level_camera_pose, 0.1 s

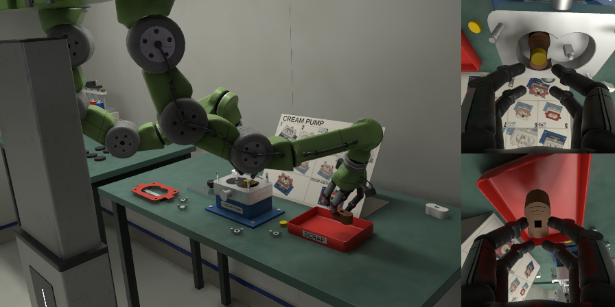R 268 525 1168, -19 92 36, -88 0 -48, 23, tips 18 -19 147, 18 20 147, -18 13 145, -18 -13 145. L 30 466 1367, 27 93 25, -68 0 73, 35, tips 19 25 147, 18 -25 147, -18 -25 147, -18 25 147. Base. Camera 1465, -2 29 96, 100 7 0
R567631542481592536412500452023t500500500i500500500m500500500r500500500 L508616592527593525432500573035t500500500i500500500m500500500r500500500 B500500500

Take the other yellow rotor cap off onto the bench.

R566637542481591536412500452008t500505499i500494498 L508620591527593525432500573035
